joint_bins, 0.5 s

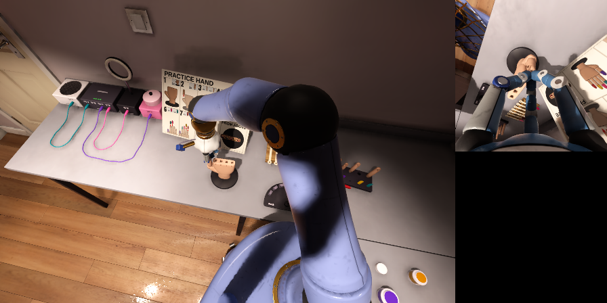R joints -55 40 13 95 -12 47 47, 275 450 164, 0 0 -100, 89 45 0, 0, tips 0 -7 147, 6 4 148, -6 4 147. Torso joints 597. Base. Head 33 59. Camera -3 189 825, 43 28 -86, 54 -84 0

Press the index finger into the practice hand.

185 92 137 162 132 130 55 48 128 115 130 141 135 131 116 135 130 128 128 128 128 128 128
